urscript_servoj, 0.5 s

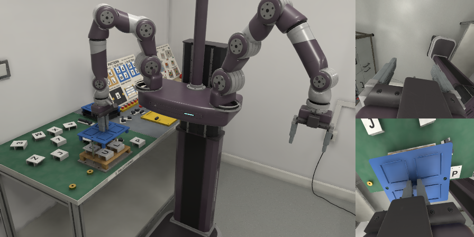R joints 41 8 52 120 14 1 36, 223 -327 163, 0 0 -100, -100 0 0, 14. L joints 72 20 5 114 0 41 -72, 174 528 323, 0 0 -100, 0 -100 0, 94. Torso joints 846. Base. Camera 1167 547 817, -80 -42 -43, -48 88 4
servoj([0.7090, 0.1363, 0.9031, 2.0894, 0.2368, 0.0143, 0.6256]) # right
rq_move(217) # right
servoj([1.2493, 0.3514, 0.0841, 1.9851, 0.0001, 0.7219, -1.2494]) # left
rq_move(0) # left
set_torso([0.846])
set_base([0.000, 0.000, 0.0000])

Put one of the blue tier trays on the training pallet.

servoj([0.7115, 0.1214, 0.9556, 2.0494, 0.2428, 0.0159, 0.6174]) # right
rq_move(255) # right
set_base([0.000, 0.000, 0.0001])
